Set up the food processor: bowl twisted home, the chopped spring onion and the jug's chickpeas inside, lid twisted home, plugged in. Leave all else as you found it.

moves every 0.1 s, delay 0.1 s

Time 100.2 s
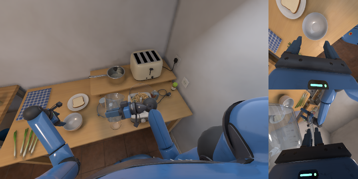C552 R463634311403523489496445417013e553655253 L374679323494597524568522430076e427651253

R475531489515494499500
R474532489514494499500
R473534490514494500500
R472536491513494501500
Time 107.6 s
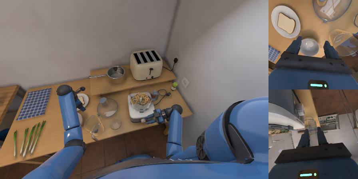C552 R526692326417555491514506401029e550655256 L402680351497599512570511429077e431644272

R543501524510502498504 L528500528497499499500
R544501523511502497500 L527500529497500499500
R544500524511502497509 L527501530497500499500
R542501528509502497500 L527501529497500499500
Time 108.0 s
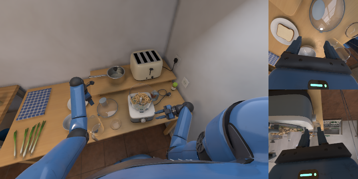C552 R546693336419559503511520403029e554655265 L414681364498600506570506429077e434637284

R536501534504503495510 L526500527497500499500
R526500540498503492500 L524500524497500499500
R514499543493503491505 L519500519
R502498543489502491500 L512500512499500499500
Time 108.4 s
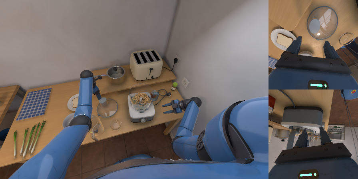C552 R561693351424564509509525404043e563652278 L426681376499600501570501429077e437627296

R494498539488502491500 L506500506
R492498534488502492500
R494499526491502494500 L500500500
R496500517494502496500
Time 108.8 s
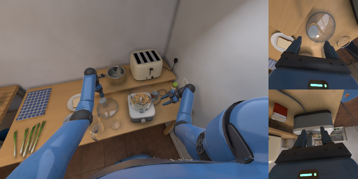C552 R560693368433574499509506401048e567645296 L430681379500600500570500429077e438623300

R498500509497501498500
R500499503499500499500
R500500500 L500499499
hold
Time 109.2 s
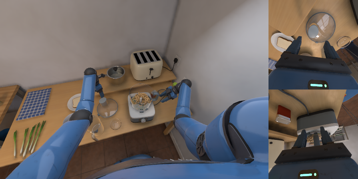C552 R559693373436576495508499400048e568642302 L430681380500600500570500429077e438623300

hold
hold
hold
R501503500e500504500 L500504500e500504500
R501510500e500511500 L500511500e500511500
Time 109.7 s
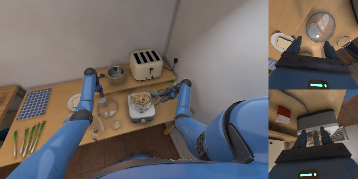C552 R559693373436577495507500400048e568642302 L430681380500600500570500429077e438623300

R500518500e500518500 L500518500e500518500
R500524500e500521500 L500523500e500521500
R500526500e500521500 L500526500e500521500
R500524500e500520500 L500524500e500520500
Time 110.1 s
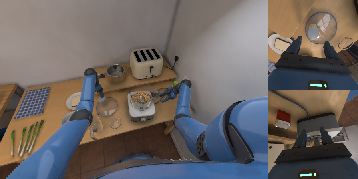C552 R559694373436577495507500400048e568642302 L430682380500600500570500429077e438623300

R500520500e500520500 L500520500e500520500
R500519499e500521499 L500518499e500521500
R500518499e500521499 L500518499e500521500
R500516500e500521499 L500516500e500520500
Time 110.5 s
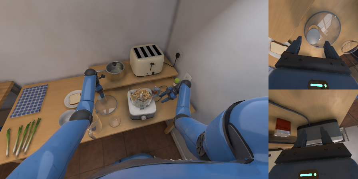C552 R559694373436577495507500400048e568642302 L430683380500600500570500429077e438623300

R500510500e500517499 L500510500e500517500
hold
hold
hold
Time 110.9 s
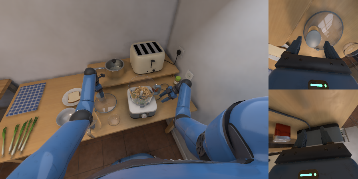C552 R559692373436577495507500400048e568642302 L430681379500600500570500429077e438623300

hold
hold
L500503500500500500493
L500507500
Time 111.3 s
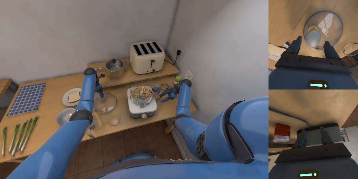C552 R559693373436577495507500400048e568642302 L430681380500600500570500429077e438623300

L500511500
L500515500500499500500
L500519501
L500521501
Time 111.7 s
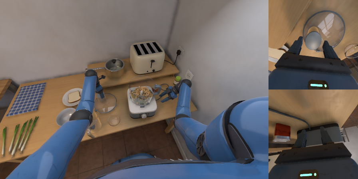C552 R559693373436577495507500400048e568642302 L430686380500600500571500429070e438623300

L500520501
L500518500
L500513500
L500507500
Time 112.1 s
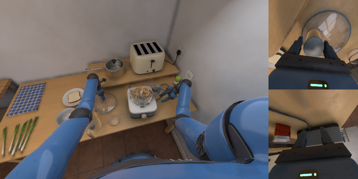C552 R559693373436577495507500400048e568642302 L430695380500600500571500430070e438621302

hold
hold
L500500500500500500460
L500500500500500500460
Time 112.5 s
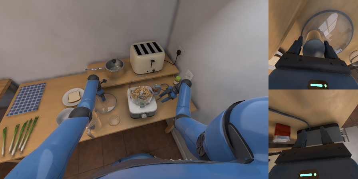C552 R559693373436577495507500400048e568642302 L430697380500600500571500430070e438620303

L500500500500500500460
hold
hold
L500499500500500500460
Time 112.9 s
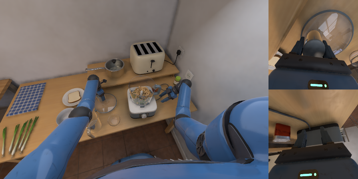C552 R559693373436577495507500400048e568642302 L430697380500600500571500430053e438620303

L500499500500500500490
L500499500500500500490
L500499499500500500490
hold
hold
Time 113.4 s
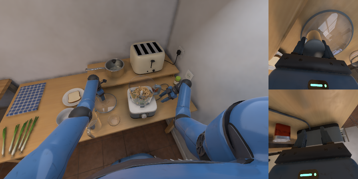C552 R559693373436577495507500400048e568642302 L430697380500600500571500430053e438620303

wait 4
L500499500
hold
hold
L500497499
L500494498
L501490497
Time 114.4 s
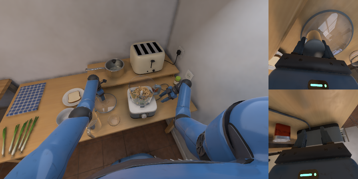C552 R559693373436577495507500400048e568642302 L430697380500600500571500430053e438620302

L502487496
L505484494
L507483494
L508485494
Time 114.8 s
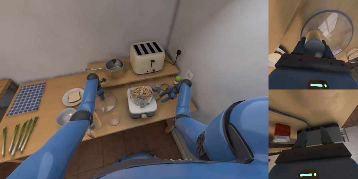C552 R559693373436577495507500400048e568642302 L431691378500600500571500430053e439624299

L507487494500500500500
L505491495
L503494497
hold
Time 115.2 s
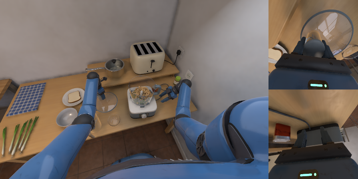C552 R559693373436577495507500400048e568642302 L433686376500600500571500430053e440628296

hold
hold
hold
R500498500 L500497500
R500494500e500494500 L500493500e500493500
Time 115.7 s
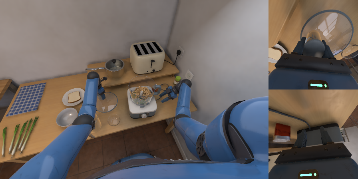C552 R559693373436577495507500400048e568642302 L434685376500600500571500430053e440628296

R500487500e500487500 L500487500e500486500
R500481499e500482500 L500481499e500481500
R500477499e500480499 L500476499e500480500
R500474499e500480499 L500473499e500479500
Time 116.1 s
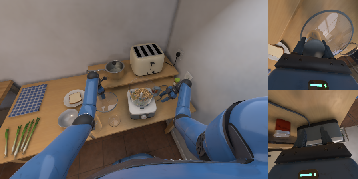C552 R559692373436577495507500400048e568643302 L434685376500600500571500430053e440629296

R500476499e500480500 L500476499e500479500
R500478500e500480500 L500478500e500479500
R500481500e500480500 L500480500e500480501
R500481500e500480500 L500480500e500480500
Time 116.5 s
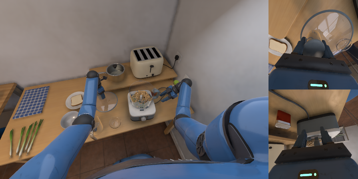C552 R559691373436577495507500400048e568643302 L434683376500600500571500430053e440629296

R500480500e500480500 L500480499e500480500
R500479499e500480500 L500479499e500480500
R500480499e500480500 L500479499e500480500
R500480499e500480500 L500479500e500480500
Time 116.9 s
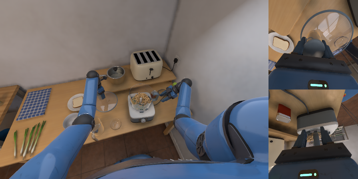C552 R559691373436577495507500400048e568643302 L434684376500600500571500430053e440629296

R500479500e500480500 L500479500e500480500
R500481500e500480500 L500480500e500480500
R500481500e500480500 L500480500e500480500
R500482500e500480500 L500482499e500480500
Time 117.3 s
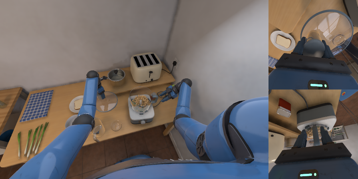C552 R559691373436577495507500400048e568643302 L434684376500600500571500430053e440629296

R500486499e500481500 L500487499e500481500
L500493499
hold
hold
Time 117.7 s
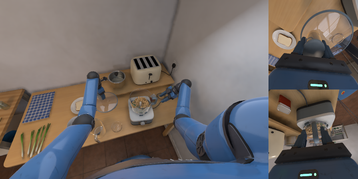C552 R559693373436577495508500400048e568642302 L434685376500600500571500430053e440628296

hold
hold
L502498501500502500500
L504496502499505500500
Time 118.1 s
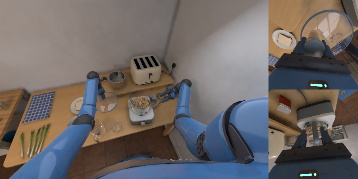C552 R559693373436577495507500400048e568642302 L434685376500600500571500429053e440628296

L507493503499509499500
L510490505500512499500
L512487506500515500500
R500499500 L514485507500517500500
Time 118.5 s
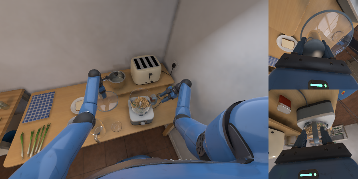C552 R559693373436577495507500400048e568642302 L437682378500600499559499419053e442626298

L515485506500517500500
L515485505500517500500
R499500499 L516486505500518500500
R497501499 L517486505500518500500
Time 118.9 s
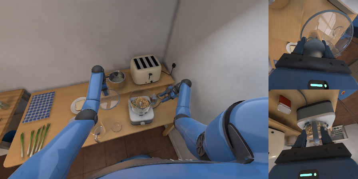C552 R559692373436577495507500400048e568642302 L444676380500600499535499407053e444623300

R493502498 L518487504500518500500
R490503497501501500500 L518488503500518499500
R488505496 L519488502500517499500
R486505496 L520488501500517500500
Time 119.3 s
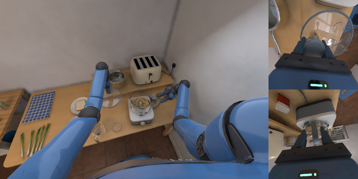C552 R556694372436577496507500400048e566643300 L452671382500600499508499400053e448620302

R486506496 L521490499500518500500
R487508497 L522492498500518500500
R487509498 L522493497500518500500
R488509499 L522493497500518500500
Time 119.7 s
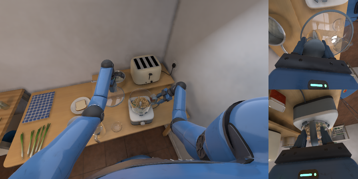C552 R550697371436577496507500400048e563645298 L461667382500600500481500402053e453619303

R490508499 L522494496500517500500
R491507498 L522495496500517500500
R494505498 L522497495499518500500
R497502499 L523497495499518500500
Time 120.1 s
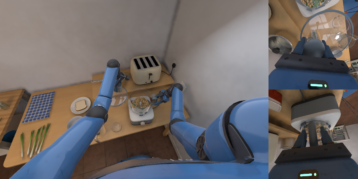C552 R545701371436577496507500400048e562645297 L471665380500600500455500411053e457619302

L523497495500518500500
R500500500500500500490 L523497495500518500500
L522498495500517500500
R500499500500500500482 L521499494500517499500
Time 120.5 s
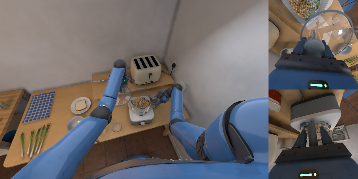C552 R545701371436577496507500400048e561646297 L481664378499600499432499427053e462619302

L520499494500518499500
R500499500501500500460 L520499493500518500500
R500499500501500500465 L520499493500518500500
L520499492500518500500
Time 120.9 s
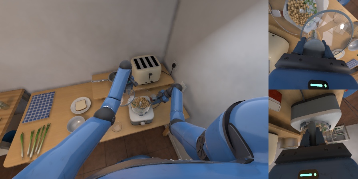C552 R545701371436577497507501400019e561646297 L490664375500600500414500449053e467619300

L518499492500517500500
L518499492500517500500
L518499492500518500500
L518500492500518500500
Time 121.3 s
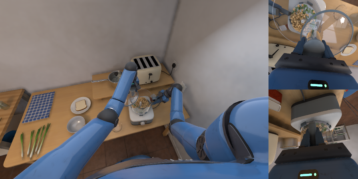C552 R545701371436577497507501400019e561646297 L499664372500600500404500474053e471620299

L517500492500518500500
L516499491500518500500
L515499491500517500500
L516500492500517500500
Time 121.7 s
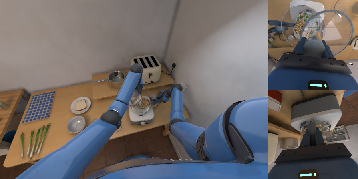C552 R545701371436577497507501400019e561646297 L506665369500600500400500501053e474620297

L515500492500518500500
L514499492500518500500
L514499492500518500500
L513499493500517500500
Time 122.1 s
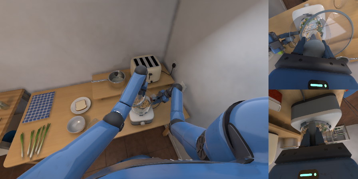C552 R545701371436577497507501400019e561646297 L513665365500600500404500529053e477621295

L513499494500517500500
L512499494500518500500
L512499493501518500500
L512499493501517500500
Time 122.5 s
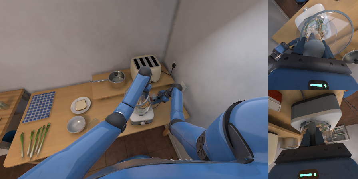C552 R545701371436577497507501400019e561646297 L518665363500600500416500554053e480620294

L510499494500516500500
L507499495500514500500
L505499497500509500500
L504499498500505500500
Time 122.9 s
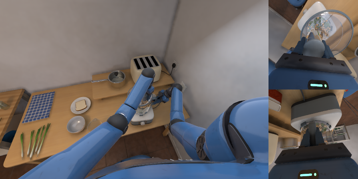C552 R545701371436577497507501400019e561646297 L522665360500600500430500572053e482621292

L502499499500503500500
hold
hold
L500499499
L501500498
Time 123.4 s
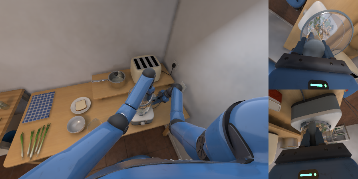C552 R545701371436577497507501400019e561646297 L523665360500600500433500574053e483620292

L502502497
L502503498
L502504498
L501505498
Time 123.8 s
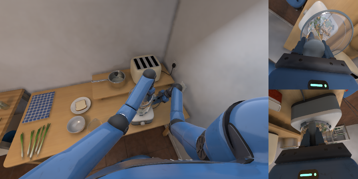C552 R545701371436577497507501400019e561646297 L524667360500600500433500574053e483621292

L500505499
L500504499
L500504499
L500504499
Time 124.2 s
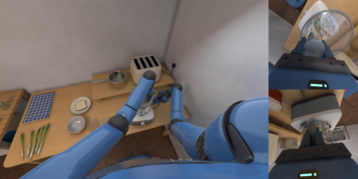C552 R545701371436577497507501400019e561646297 L524669359500600500433500574053e483621292

L500503500
L500502500
L499501499
L499502499
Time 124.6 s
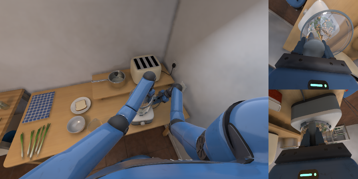C552 R545701371436577497507501400019e561646297 L524671359500600500433500574053e483621291

L499502499
L500502500
L500502500
L500502499
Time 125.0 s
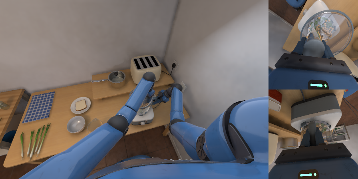C552 R545701371436577497507501400019e561646297 L524672359500600500433500574053e483622291

L500503499
L500503499
L500499499
hold
